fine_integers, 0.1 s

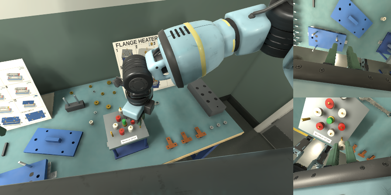R 374 -17 189, 1 0 -100, 85 -53 0, 17. L 342 398 251, 0 0 -100, 22 -98 0, 26. Base. Head -7 50. Camera 121 -10 613, 63 -8 -77, -12 -99 0
37432,-1709,18853,27453,15251,89,1672,34169,39770,25089,31196,3472,32,2573,0,0,0,-1215,8786

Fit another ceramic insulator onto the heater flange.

37431,-1709,18353,27449,15250,108,33,34157,39785,25104,31193,3472,39,2573,0,0,2,-1216,8782
